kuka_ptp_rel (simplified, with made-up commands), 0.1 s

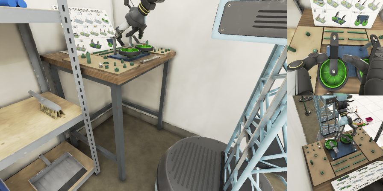R joints 6 31 -5 141 -8 -39 93, 648 -97 923, 71 -8 -70, -8 -100 3, 42, tips 0 -34 158, 30 122 159, 0 31 160, -30 124 157. Torso joints 525. Base. Camera 149 586 1012, 40 -78 -49, -88 -48 3

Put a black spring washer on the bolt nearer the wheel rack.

PTP_REL {A1 0.11, A2 -0.18, A3 0.03, A4 -0.01, A5 -0.16, A6 0.22, A7 0.08}
